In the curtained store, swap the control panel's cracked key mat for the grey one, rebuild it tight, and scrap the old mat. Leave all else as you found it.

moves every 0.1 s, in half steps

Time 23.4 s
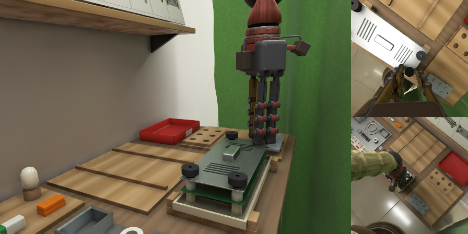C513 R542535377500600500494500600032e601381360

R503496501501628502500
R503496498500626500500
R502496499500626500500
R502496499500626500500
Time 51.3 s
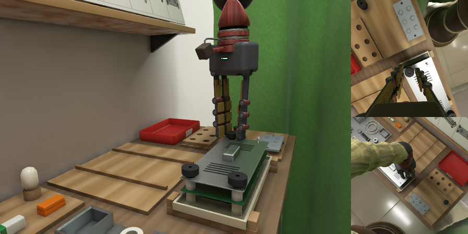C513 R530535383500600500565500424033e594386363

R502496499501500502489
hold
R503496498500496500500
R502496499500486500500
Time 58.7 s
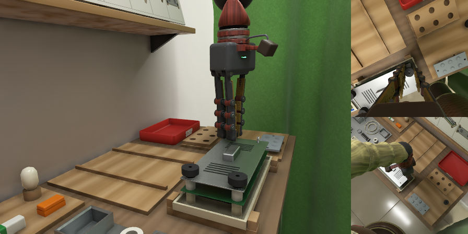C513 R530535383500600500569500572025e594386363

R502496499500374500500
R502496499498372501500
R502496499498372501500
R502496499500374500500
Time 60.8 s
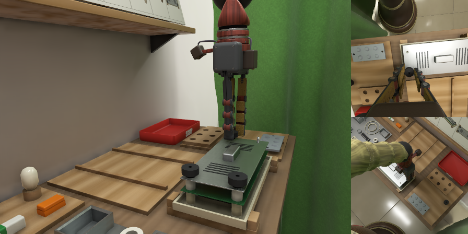C513 R530535383500600500449500414027e594386363

R503496501501530502500
R502496499500568500500
R501496497500604500500
R501496497502622499500
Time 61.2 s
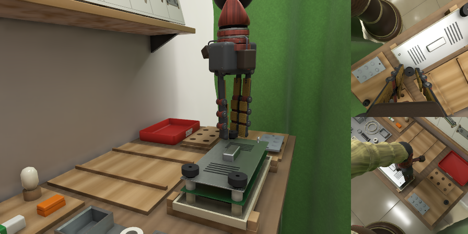C513 R530535383500600500412500453032e594386363

R503496498502626499500
R503496498502626499500
R504496500501626502500
R502496499501626502500
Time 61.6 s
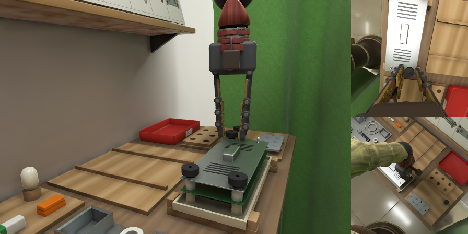C513 R530535383500600500408500540032e595385363

R502496499500628500500
R502496499500628500500
R503498498502626499500
R503498498502626499500
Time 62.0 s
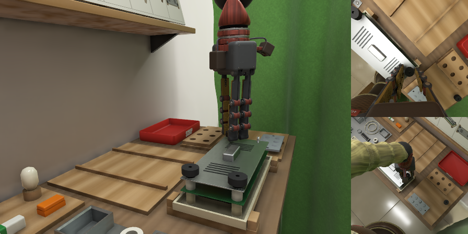C513 R530535383500600500474500597032e595385363

R502496499500626500500
R502496499501626502500
R503496498501626502500
R503496498500626500500
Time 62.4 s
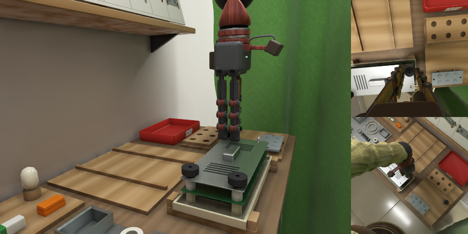C513 R530535383499600500559500581032e595385363

R502496499500628500500
R502496499500628500500
R502498499502626499500
R502496499502626499500
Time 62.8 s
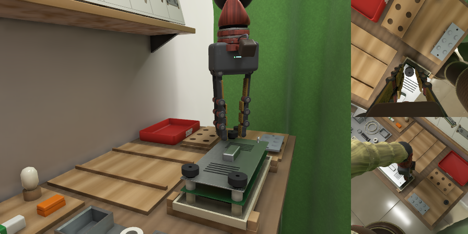C513 R530535383500600500600500504032e594386363

R502496499500626500500
R503496498501626502500
R503496498501626502500
R503496498503626501500
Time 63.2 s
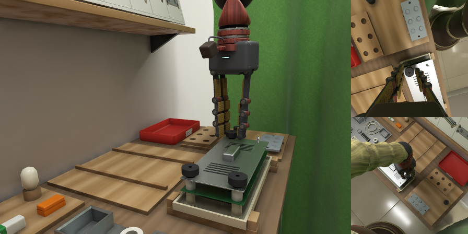C513 R530535383500600500565500424032e595385363

R502496499500618500500
R502498499500578500500
hold
hold
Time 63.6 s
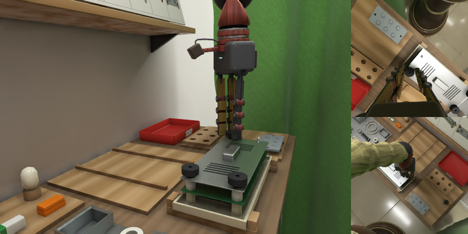C513 R530535383500600500525500403032e594386363

hold
R503496498500498500489
R503496498500496500500
R502496499500488500500
R502496499500472500500
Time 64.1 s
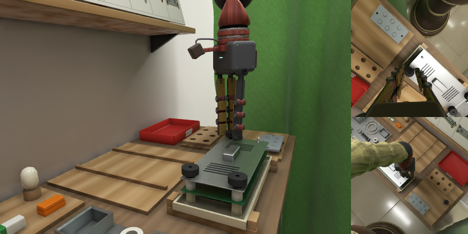C513 R530535383500600500531500405032e595386363

R502496499500434500500
R502496499500398500500
R503496498498378501500
R503496498498374501500
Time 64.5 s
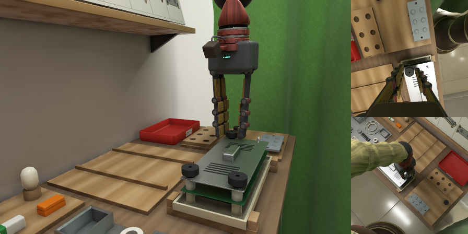C513 R530535383500600500586500449032e595385363

R503498498500374500500
R502498499500374500500
R502498499500374500500
R502498499498374501500
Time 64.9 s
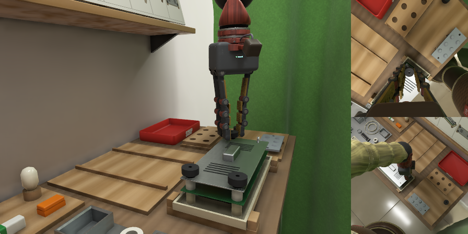C513 R530535383500600501594500535025e595385363

R502498499500372500500
R502498499499372498500
R502498499499374498500
R503498498500374500500
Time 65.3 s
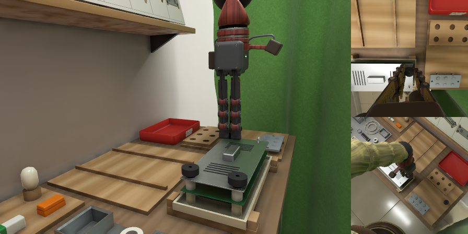C513 R530535383500600500531500595025e594386363

R503498498500374500500
R503498498500372500500
R503498498499372498500
R503498498500374500500
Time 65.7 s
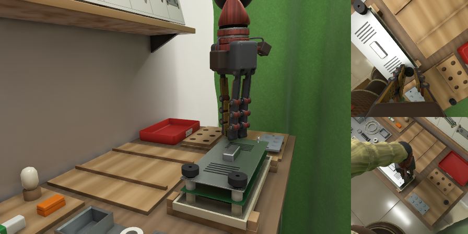C513 R530535383500600500445500583024e595385363

R503498498498374501500
R503498498499374498500
R503498498499374498500
R503498498500372500500
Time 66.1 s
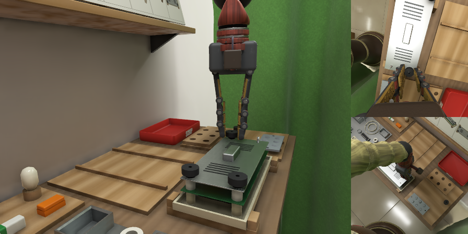C513 R530535383500600500400500509024e594385363

R504498500498372501500
R504498500500374500500
R504498500500374500500
R503498501500382500500
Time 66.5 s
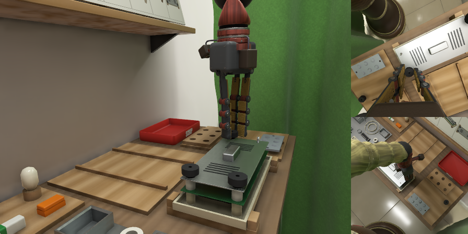C513 R530535383500600500431500428024e595385363

R503498501500422500500
R503498501500468500500
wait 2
R502496499500500500500
hold
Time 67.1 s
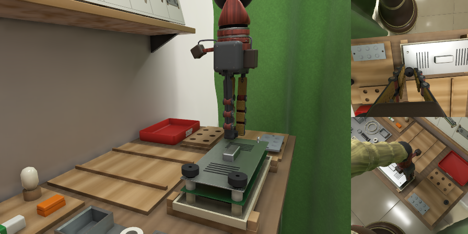C513 R530535383500600500450500413024e595385363

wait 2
R503498501500502500515
R503498501500506500508
R503498501500514500500
R503498501500530500500
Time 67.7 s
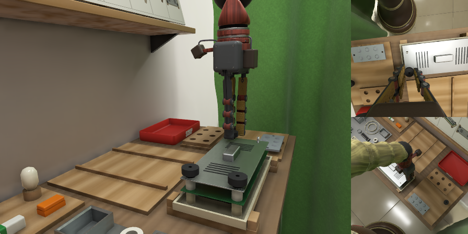C513 R530535383500600500447500416025e594385363

R503498501501566502500
R502496499503602501500
R502494496502622499500
R501494497500626500500
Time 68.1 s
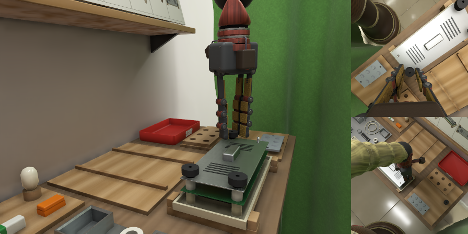C513 R530535383500600500407500463033e595385363

R502496499501626502500
R503498501501628502500
R503496498500628500500
R502496499500626500500
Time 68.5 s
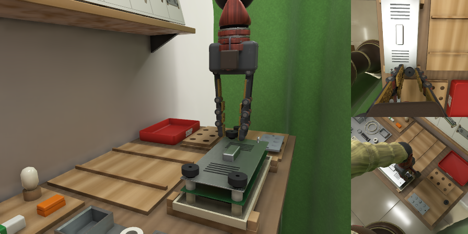C513 R530535383499600500413500550033e595385363

R502496499502626499500
R502496499502626499500
R502496499500626500500
R502496499500626500500
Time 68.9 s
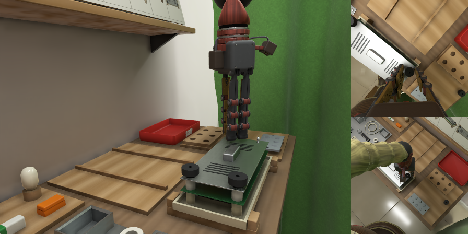C513 R530535383500600500485500599033e595385363

R503496498500628500500
R503496498502628499500
R503496498503626501500
R502496499501626502500
